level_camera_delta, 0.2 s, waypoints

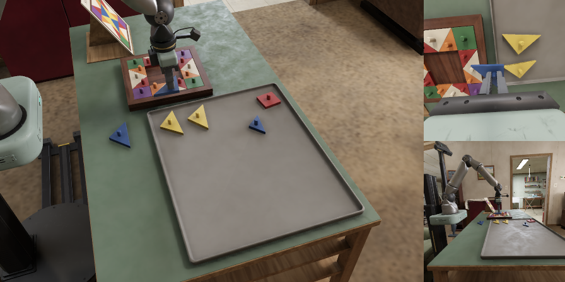R -154 702 941, 1 100 0, 27 0 -96, 11. Base. Camera 800, -3 71 70, 100 5 0

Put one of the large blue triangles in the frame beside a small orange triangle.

R491499520500484500489 B500500500
